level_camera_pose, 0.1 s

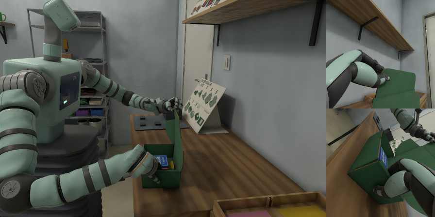R -9 441 677, 33 92 21, 11 -26 96, 5, tips 11 31 104, 14 46 104, 4 49 105. L 52 245 869, 6 21 -98, -73 68 10, 0, tips 17 -35 104, 17 -46 106, 3 -39 102. Camera 1276, 0 27 96, 100 -2 0
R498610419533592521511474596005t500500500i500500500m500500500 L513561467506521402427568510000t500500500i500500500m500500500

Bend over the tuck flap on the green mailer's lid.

R498611419533592521511474596000t511527487i502486494m500489494 L512562467505521402434574512000t497472484i498525486m500500499
